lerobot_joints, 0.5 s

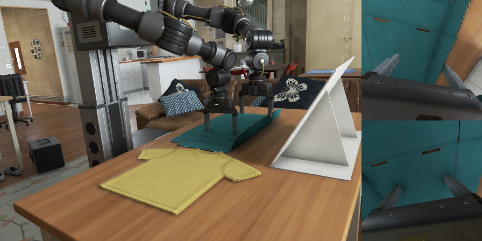R joints 64 -10 -102 61 -70 -19 76, 451 47 15, 0 0 -100, -99 11 0, 110. L joints 75 13 -105 64 -69 -3 44, 559 160 63, -5 1 -100, 99 -14 -5, 110. Torso joints 836. Base. Camera 862 -961 338, -49 84 -24, 87 49 -8
{"right_j1.pos": 63.6, "right_j2.pos": -9.7, "right_j3.pos": -102.0, "right_j4.pos": 60.5, "right_j5.pos": -70.5, "right_j6.pos": -18.9, "right_j7.pos": 76.1, "right_grip.pos": 100, "left_j1.pos": 74.7, "left_j2.pos": 12.9, "left_j3.pos": -105.3, "left_j4.pos": 63.8, "left_j5.pos": -68.9, "left_j6.pos": -3.1, "left_j7.pos": 44.2, "left_grip.pos": 100, "t1.pos": 835.6, "forward.pos": 0.0, "left.pos": 0.0, "turn_left.pos": 0.0}

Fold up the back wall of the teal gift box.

{"right_j1.pos": 62.8, "right_j2.pos": -10.0, "right_j3.pos": -102.5, "right_j4.pos": 58.3, "right_j5.pos": -69.3, "right_j6.pos": -18.7, "right_j7.pos": 75.3, "right_grip.pos": 100, "left_j1.pos": 74.4, "left_j2.pos": 10.2, "left_j3.pos": -106.4, "left_j4.pos": 56.9, "left_j5.pos": -68.4, "left_j6.pos": -0.5, "left_j7.pos": 40.5, "left_grip.pos": 100, "t1.pos": 834.8, "forward.pos": 0.0, "left.pos": 0.0, "turn_left.pos": 0.0}
